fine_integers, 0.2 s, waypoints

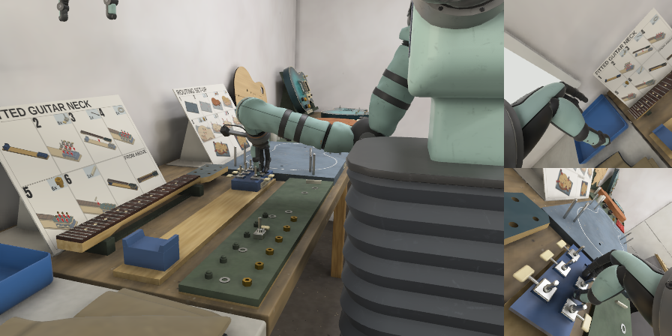R 442 -327 36, 2 -1 -100, -4 -100 1, 28, tips 13 18 105, 17 59 106, 3 58 105. L 508 255 400, 0 0 -100, -100 0 0, 47, tips 13 2 104, 12 -80 105, 5 -36 62. Base. Camera 77 774 329, 32 -92 -24, -94 -33 0
44179,-32716,3600,31312,-585,308,2773,1261,1838,10486,1733,5912,10603,332,5830,10523,50837,25474,39999,22184,-22241,30,4738,1268,167,10435,1229,-8018,10517,546,-3645,6239,0,0,0

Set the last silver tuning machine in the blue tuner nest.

44178,-32716,3596,31312,-585,307,2577,1256,2020,10487,1739,5854,10506,335,5853,10520,50838,25466,40000,22188,-22244,22,4728,1276,161,10438,1235,-7967,10518,548,-3645,6249,9,5,-1
